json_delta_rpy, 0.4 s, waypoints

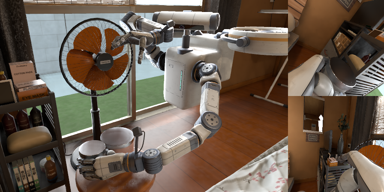R 405 39 718, 72 27 -64, 67 -52 53, 96, tips 15 -12 123, 21 103 125, 4 106 125, -13 107 121, -28 104 102. L 630 168 406, 13 -95 -28, -99 -13 -3, 73, tips 13 -5 124, 20 -94 125, 4 -93 125, -13 -95 121, -27 -93 108. Camera 829 762 885, -53 -75 -39, -82 57 1

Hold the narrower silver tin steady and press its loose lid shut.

{"right": {"position": {"x": -0.3, "y": -0.1, "z": 0.3}, "rotation": {"roll": 0.3, "pitch": 0.4, "yaw": 0.0}, "thumb": {"thumb_x": 0.1, "thumb_y": -0.1, "thumb_z": 0.3}, "index": {"index_x": 0.1, "index_y": 3.3, "index_z": -1.3}, "middle": {"middle_x": 0.1, "middle_y": 0.2, "middle_z": 0.0}, "ring": {"ring_x": 0.1, "ring_y": 0.1, "ring_z": 0.0}, "little": {"little_x": 0.0, "little_y": 0.2, "little_z": -0.1}}, "left": {"position": {"x": -1.8, "y": -1.0, "z": -32.0}, "rotation": {"roll": 0.1, "pitch": 0.0, "yaw": 0.1}, "grip": 0.61, "thumb": {"thumb_x": 0.9, "thumb_y": -38.1, "thumb_z": -6.6}, "index": {"index_x": -0.2, "index_y": 17.9, "index_z": 1.2}, "middle": {"middle_x": 0.0, "middle_y": 8.4, "middle_z": -0.6}, "ring": {"ring_x": 0.0, "ring_y": 7.2, "ring_z": 0.5}, "little": {"little_x": 0.2, "little_y": 2.8, "little_z": 1.0}}}
